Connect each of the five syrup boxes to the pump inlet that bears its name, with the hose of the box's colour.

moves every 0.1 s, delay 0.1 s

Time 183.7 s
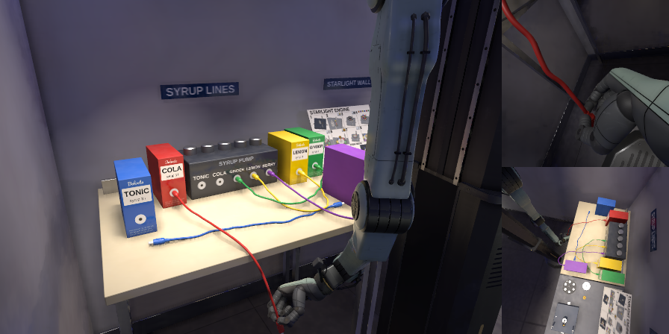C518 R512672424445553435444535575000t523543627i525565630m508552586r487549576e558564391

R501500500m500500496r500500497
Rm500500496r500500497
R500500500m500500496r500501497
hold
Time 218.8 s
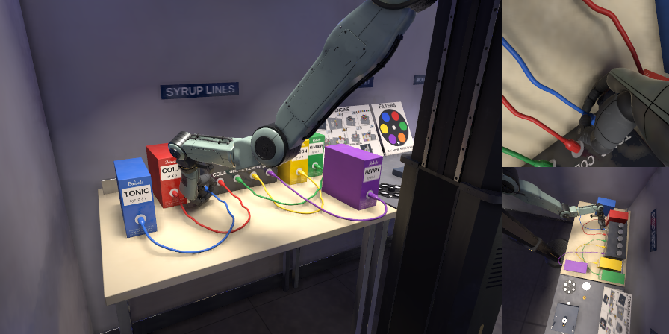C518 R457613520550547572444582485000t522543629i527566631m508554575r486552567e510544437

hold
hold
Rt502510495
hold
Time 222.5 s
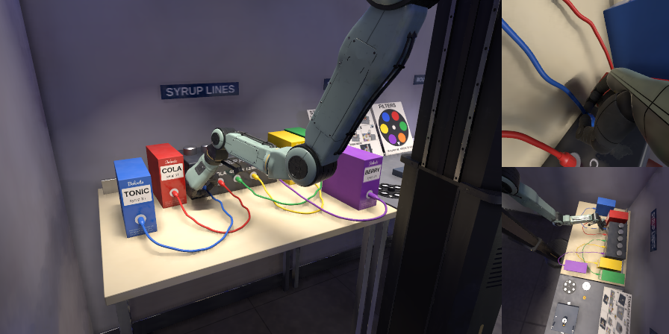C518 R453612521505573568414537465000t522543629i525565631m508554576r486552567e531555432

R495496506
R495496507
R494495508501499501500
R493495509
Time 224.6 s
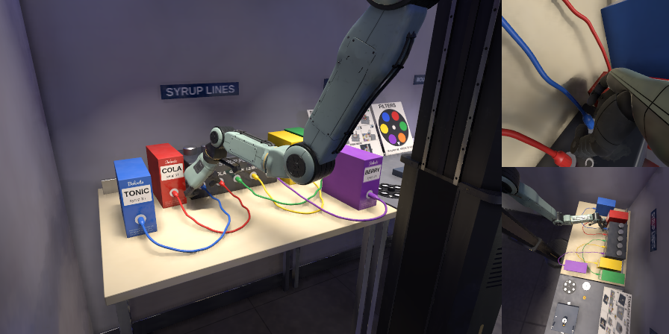C518 R451611522503573568414537465028t522524629i522589630m508552589r486548579e530554433

hold
hold
R501498499
R502491497
R504481493
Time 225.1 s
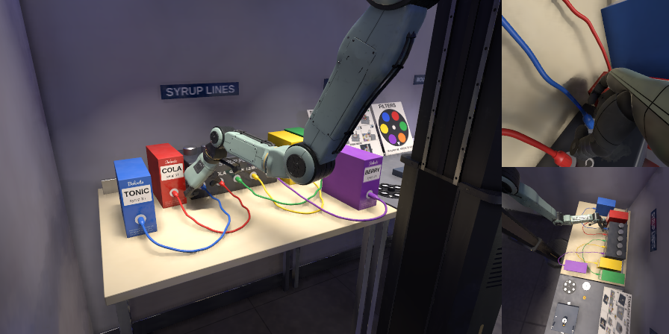C518 R451610522503573568414537465030t522523628i522590630m508552590r486549579e530554433

R508469484
R512460476
R516459468
R519463463
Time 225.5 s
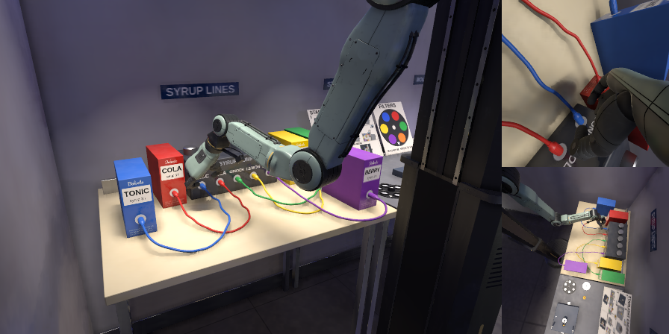C518 R455597516503573568414537465030t522523628i522590630m508553590r486549579e534557428

R521468462
R520472463
R515478471
R509485481
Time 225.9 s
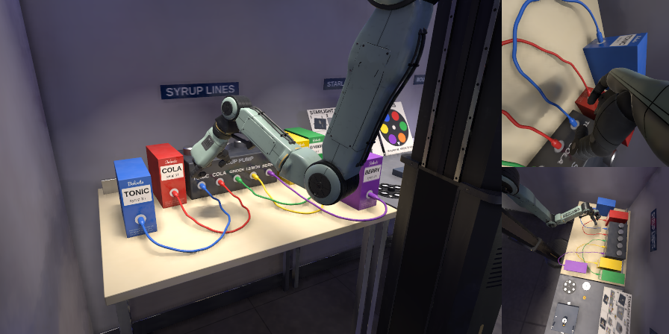C518 R463582499502573568414536464030t522523628i522590630m508553590r486549579e541561418

R504492491
hold
hold
hold
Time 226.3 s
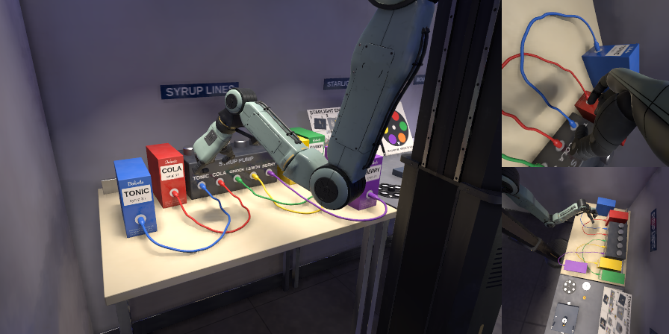C518 R466578494503573568414537465030t522523628i522590630m508553590r486549579e543562416

hold
hold
hold
hold
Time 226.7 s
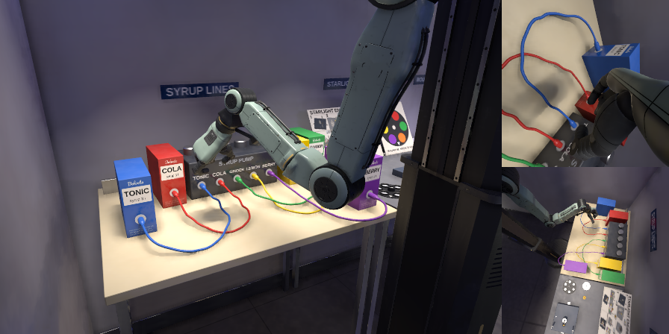C518 R466578494503573568414537465030t522523628i522590630m508553590r486549579e543562416

hold
hold
hold
hold
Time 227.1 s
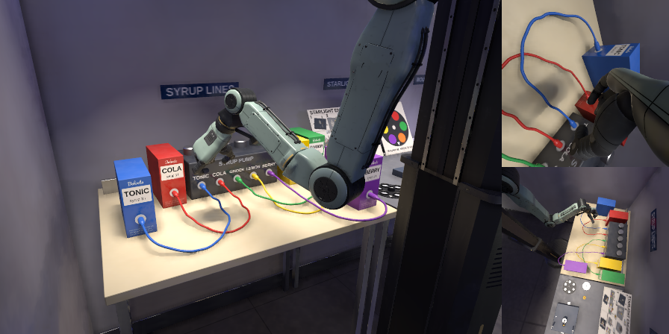C518 R466578494503573568414537465030t522523628i522590630m508553590r486549579e543562416

hold
hold
hold
hold
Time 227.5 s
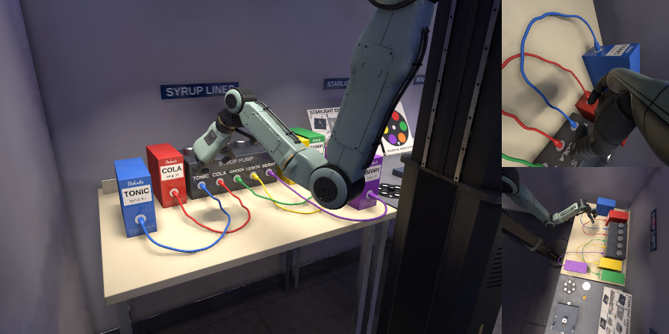C518 R466578494503573568414537465030t522523628i522590630m508553590r486549579e543562416

done
